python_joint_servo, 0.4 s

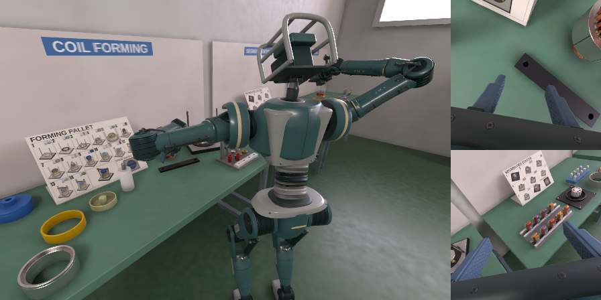R joints 33 137 -4 133 -79 35 49, 403 -321 445, 89 0 -46, 1 -100 0, 110. L joints 98 110 -110 134 -126 75 78, 307 486 96, 32 32 -89, 74 -68 2, 63. Torso joints 365. Base. Camera -675 419 599, 88 -21 -43, -23 -97 2
right.servo_j([0.581, 2.393, -0.065, 2.327, -1.378, 0.607, 0.849])
right.gripper.move(0.110)
left.servo_j([1.714, 1.921, -1.918, 2.335, -2.207, 1.309, 1.354])
left.gripper.move(0.063)
torso.move(0.365)
base.move(0.000, 0.000, 0.000)

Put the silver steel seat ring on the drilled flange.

right.servo_j([0.581, 2.393, -0.063, 2.326, -1.374, 0.609, 0.845])
left.servo_j([1.668, 2.258, -1.818, 2.277, -2.117, 1.288, 1.180])
torso.move(0.364)
